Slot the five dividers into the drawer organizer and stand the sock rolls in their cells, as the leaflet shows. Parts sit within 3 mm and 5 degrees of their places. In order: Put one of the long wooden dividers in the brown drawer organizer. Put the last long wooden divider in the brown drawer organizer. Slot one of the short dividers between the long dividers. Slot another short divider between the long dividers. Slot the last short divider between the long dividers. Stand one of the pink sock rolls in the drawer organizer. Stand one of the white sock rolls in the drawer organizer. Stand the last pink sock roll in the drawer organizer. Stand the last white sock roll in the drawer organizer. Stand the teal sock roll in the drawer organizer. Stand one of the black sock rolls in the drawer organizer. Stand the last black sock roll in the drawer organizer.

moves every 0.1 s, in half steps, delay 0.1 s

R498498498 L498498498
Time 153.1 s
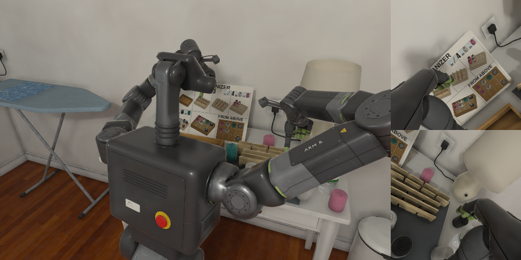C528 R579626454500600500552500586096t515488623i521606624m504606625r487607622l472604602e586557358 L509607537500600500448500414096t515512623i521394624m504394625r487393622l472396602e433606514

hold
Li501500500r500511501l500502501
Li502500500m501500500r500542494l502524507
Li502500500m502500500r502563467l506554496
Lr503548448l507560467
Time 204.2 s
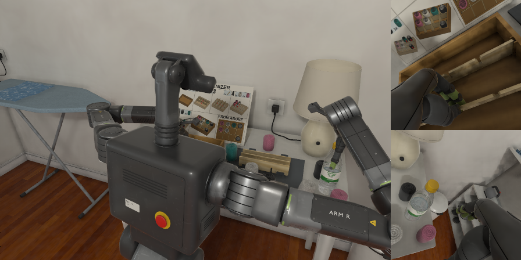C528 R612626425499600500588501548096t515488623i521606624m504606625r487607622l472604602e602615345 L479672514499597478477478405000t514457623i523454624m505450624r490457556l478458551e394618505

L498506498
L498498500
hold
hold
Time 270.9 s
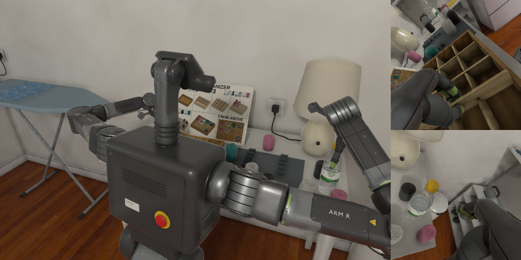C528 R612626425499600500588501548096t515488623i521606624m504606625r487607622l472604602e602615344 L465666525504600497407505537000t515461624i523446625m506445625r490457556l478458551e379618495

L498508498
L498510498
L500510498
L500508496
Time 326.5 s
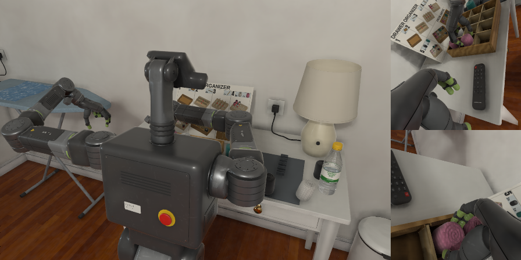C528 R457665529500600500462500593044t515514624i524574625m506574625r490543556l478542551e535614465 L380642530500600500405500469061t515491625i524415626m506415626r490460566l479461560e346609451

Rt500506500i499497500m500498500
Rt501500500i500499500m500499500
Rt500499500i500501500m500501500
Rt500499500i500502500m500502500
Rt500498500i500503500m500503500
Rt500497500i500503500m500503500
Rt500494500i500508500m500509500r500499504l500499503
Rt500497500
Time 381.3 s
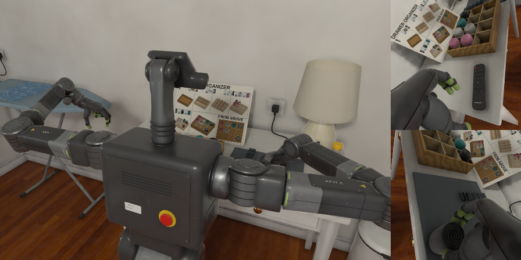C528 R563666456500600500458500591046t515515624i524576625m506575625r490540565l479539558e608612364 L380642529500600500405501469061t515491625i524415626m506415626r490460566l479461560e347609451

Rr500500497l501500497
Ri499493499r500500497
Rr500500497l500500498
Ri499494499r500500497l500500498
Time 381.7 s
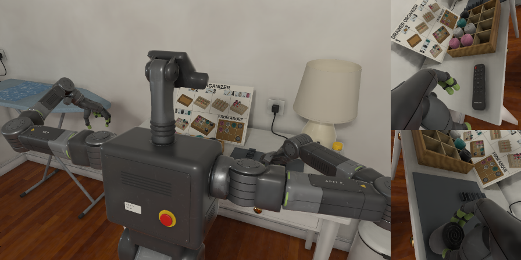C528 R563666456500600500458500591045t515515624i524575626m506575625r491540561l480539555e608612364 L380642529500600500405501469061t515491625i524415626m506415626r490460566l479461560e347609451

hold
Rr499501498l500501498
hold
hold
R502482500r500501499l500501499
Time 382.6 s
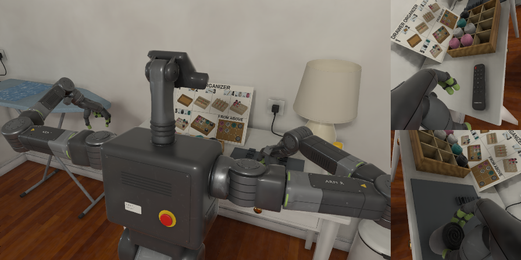C528 R561657457500600500458500591045t515515624i524575625m506575625r490541557l478541551e608612365 L380642529500600500405501469061t515491625i524415626m506415626r490460566l479461560e347609451

R442454537
R436470539
R436486537
R436494537
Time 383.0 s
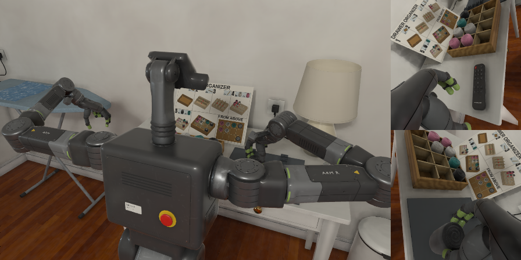C528 R549649464500600500458500591045t515515624i524575625m506575625r490543556l478542551e610610380 L380642530500600500405501469061t515491625i524415626m506415626r490460566l479461560e347609451

R434494537500502500500
R432494538
R432496538500502502500
R430496538502502502500
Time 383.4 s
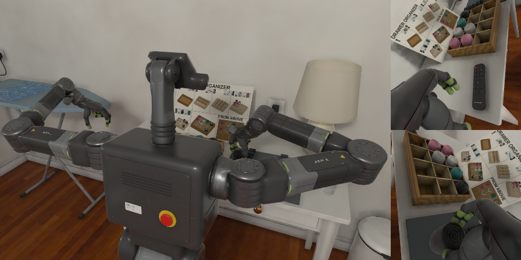C528 R535649472500600499459501591045t515515624i524575625m506575625r490543556l478542551e608610400 L380642530500600500405500469061t515491625i524415626m506415626r490460566l479461560e347609451

R428496538502502500500e464488596
R428496538500502500500
R428496538500502500500
R430496538
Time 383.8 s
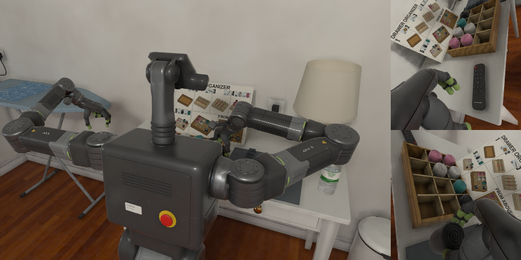C528 R519648481500600499460501592045t515515624i524575625m506575625r490543556l478542551e601608421 L380642530500600500405500469061t515491625i524415626m506415626r490460566l479461560e347610451

R431500536502502500500
R437504531
R444508526
R458506521e464498536
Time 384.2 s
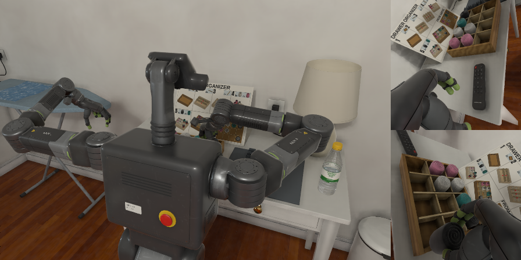C528 R505649489500600499461501592045t515515624i524575625m506575625r490543556l478542551e590608437 L380642530500600500405500469061t515491625i524415626m506415626r490460566l479461560e347610451

R473504513
R487500505
hold
hold
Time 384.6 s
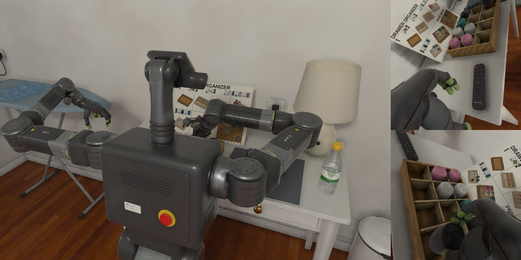C528 R499650492500600500461500592045t515515624i524575625m506575625r490543556l478542551e584608442 L380642529500600500405500469061t515491625i524415626m506415626r490460566l479461560e346609451

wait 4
R502498496
hold
R502496496
hold
hold
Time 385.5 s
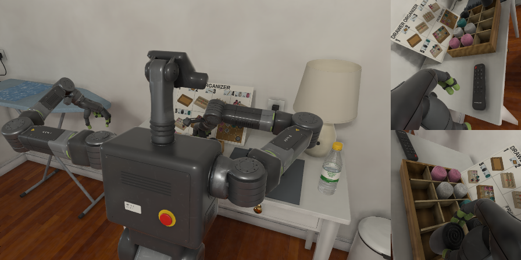C528 R500650492500600500461500592045t515515624i524575625m506575625r490543556l478542551e584608442 L380642530500600500405500469061t515491625i524415626m506415626r490460566l479461560e347609451

hold
R500504496
R497510494
R497516494
R500520496
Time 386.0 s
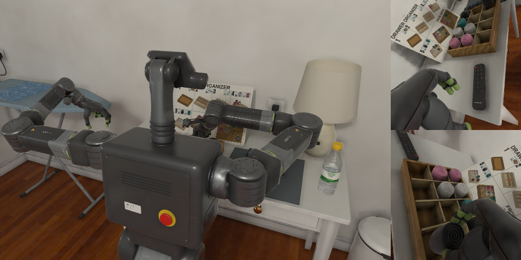C528 R499651491500600500461500592045t515515624i524575625m506575625r490543556l478542551e584608442 L380642530500600500405500469061t515491625i524415626m506415626r490460566l479461560e347609451

R502524496
R502526496
R502526498
R502526498
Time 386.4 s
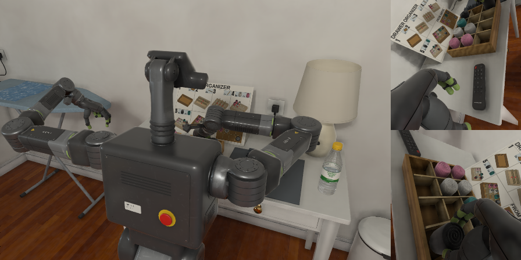C528 R499656491500600500461500592045t515515624i524575625m506575625r490543556l478542551e584612442 L380642530500600500405500469061t515491625i524415626m506415626r490460566l479461560e347609451

R502524498
R502520498
R502516498
R502510498
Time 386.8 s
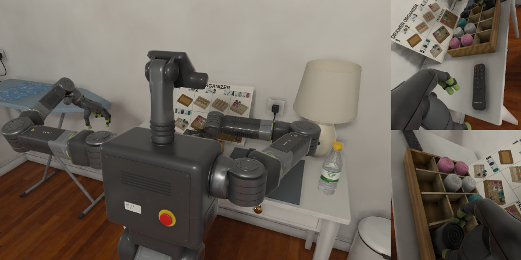C528 R499662491500600500461500592045t515515624i524575625m506575625r490543556l478542551e584615442 L380642530500600500405500469061t515491625i524415626m506415626r490460566l479461560e347609451

R502504498
hold
R500498498
hold
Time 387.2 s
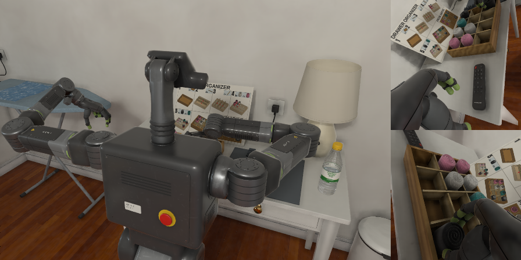C528 R499664491500600500461500592045t515515624i524575625m506575625r490543556l478542551e584616442 L380642530500600500405500469061t515491625i524415626m506415626r490460566l479461560e347609451

Rt502512498i500494499m499495499
hold
hold
R500500498
R500502498
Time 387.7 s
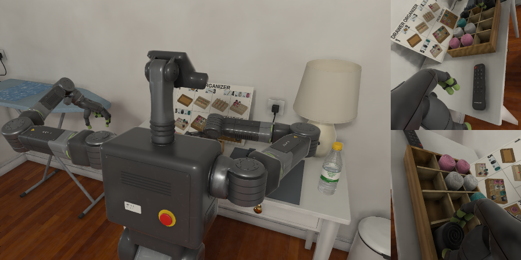C528 R499664491500600500461500592044t515515624i524575625m506575625r490543556l478542551e584617442 L380642530500600500405500469061t515491625i524415626m506415626r490460566l479461560e347609451

R502504498
R502504498
R502504498
hold
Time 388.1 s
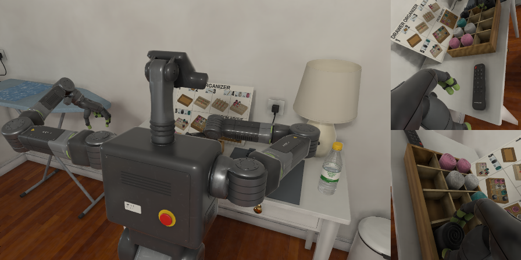C528 R499665491500600500461500592044t515515624i524575625m506575625r490543556l478542551e584617442 L380642530500600500405500469061t515491625i524415626m506415626r490460566l479461560e347609451

hold
Rt500512498
hold
hold
hold
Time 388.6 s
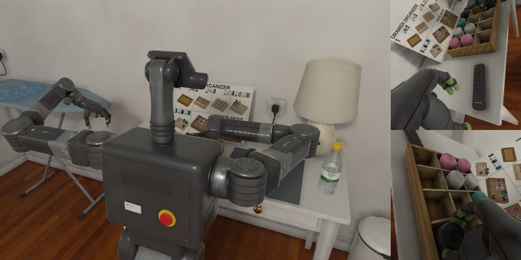C528 R499665491500600500461500592044t515515624i524575625m506575625r490543556l478542551e584617442 L380642530500600500405500469061t515491625i524415626m506415626r490460566l479461560e347609451

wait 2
Rt500508500i500496500m500497500
Rt500502500i500499500m500499500
Rt500499500i500501500m500501500
Rt500499500i500501500m500501500
Rt500498500i500502500m500502500
Rt500498500i500503500m500503500
Rt501495500i500507500m500507500r500499502l500499501
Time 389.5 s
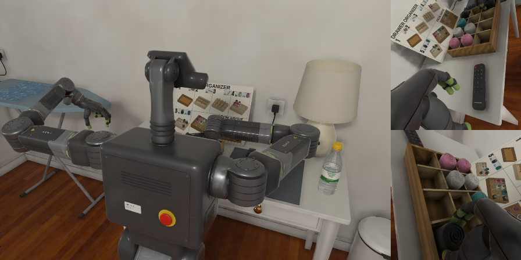C528 R499665491500600500461500592049t514513624i524577626m506577625r490543556l478542551e584617442 L380642530500600500405500469061t515491625i524415626m506415626r490460566l479461560e347609451

Rt501497500r500497503l501498505
R500496498i499504500r500498506l500499504
Rm501501500r500499504l501498504
Rl501499504
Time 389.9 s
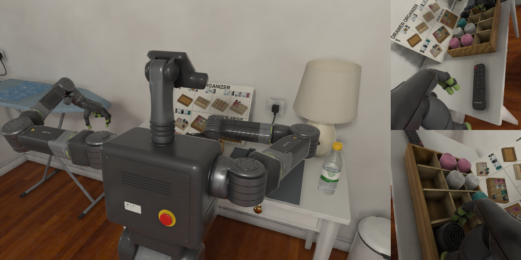C528 R499665491500600500461500592059t515509624i524583626m506583625r490540560l478540554e584617442 L380642530500600500405500469061t515491625i524415626m506415626r490460566l479461560e347609451

R502498498r500500502l501499504
Rr500500502
Rr500500502
Rr500500502
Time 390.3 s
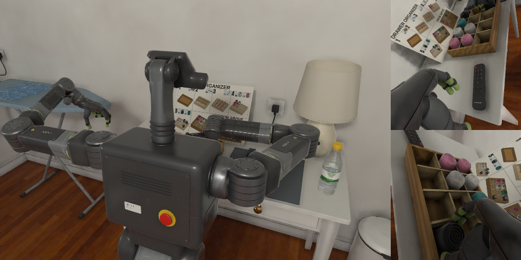C528 R499665491500600500461500592059t515509624i523584626m507583625r490540564l479539559e584617442 L380642530500600500405500469061t515491625i524415626m506415626r490460566l479461560e347609451

R502492498r500500502
R502476496
R504456496t500497500i500504500m500504500
R510438495t500493500i500508500m500508500
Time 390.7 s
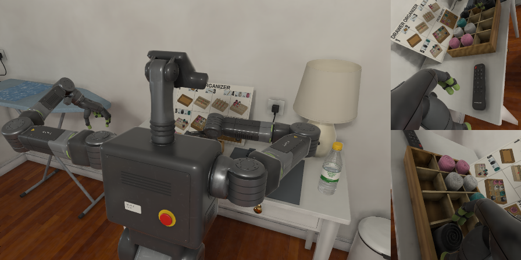C528 R499662491500600500461500592059t515509624i523584626m507584625r490540566l479539559e584616442 L380642530500600500405500469061t515491625i524415626m506415626r490460566l479461560e347609451

R521430492t500497500i500503500m500503500
R542434483t500494500i500505500m500506500
R562444477t500490500i500509500m500510500
R570460474t500486499i500514499m500515499
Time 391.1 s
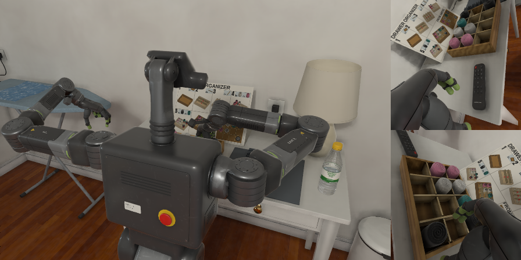C528 R506649489500600500461500592074t515502624i524591626m507592626r490540566l479539559e588609439 L380642530500600500405501469061t515491625i524415626m506415626r490460566l479461560e347609451

R572468476t500488499i500511499m500512500e547484437
R574474478i500507499
R576476478
R580480477
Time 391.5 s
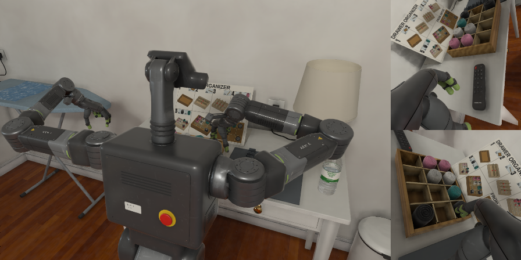C528 R521642484500600500461500592096t515488623i524605624m507606626r490540566l479539559e598606425 L380642530500600500405501469061t515491625i524415626m506415626r490460566l479461560e347609451

R582484477
R578490479
R570492480
R555496484
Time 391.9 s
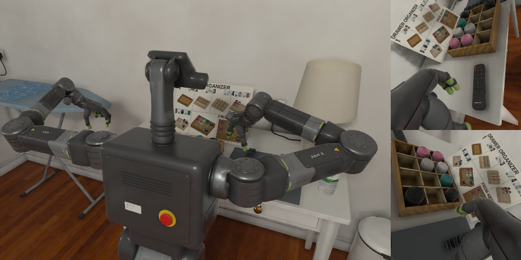C528 R537639480500600500461500592096t515488623i524604625m507606626r490540566l479539559e606607409 L380642529500600500405501469061t515491625i524415626m506415626r490460566l479461560e347609451

R535498490e508496467
R517498494
R506498497
hold
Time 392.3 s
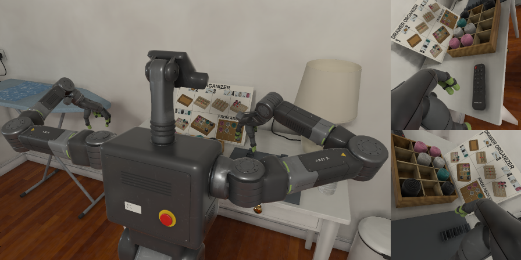C528 R544639478500600500461500592096t515488623i524604625m507606626r490540566l479539559e608607401 L380642529500600500405501469061t515491625i524415626m506415626r490460566l479461560e347609451

hold
hold
hold
hold
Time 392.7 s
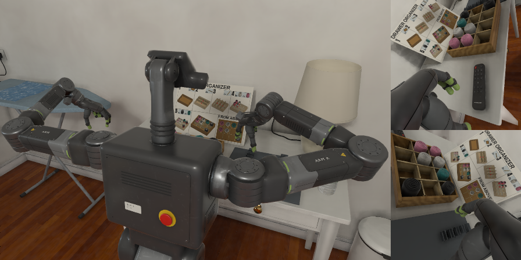C528 R544639478500600500461500592096t515488623i524604625m507606626r490540566l479539559e608607401 L380642530500600500405500469061t515491625i524415626m506415626r490460566l479461560e347609451

hold
hold
hold
hold
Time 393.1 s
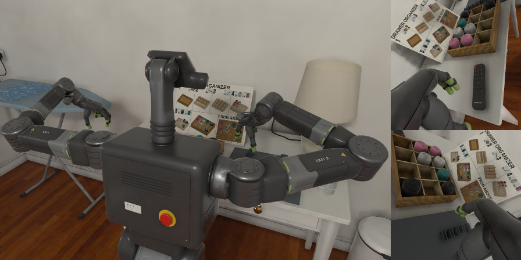C528 R544639478500600500461500592096t515488623i524604625m507606626r490540566l479539559e608607401 L380642530500600500405501469061t515491625i524415626m506415626r490460566l479461560e347609451

done
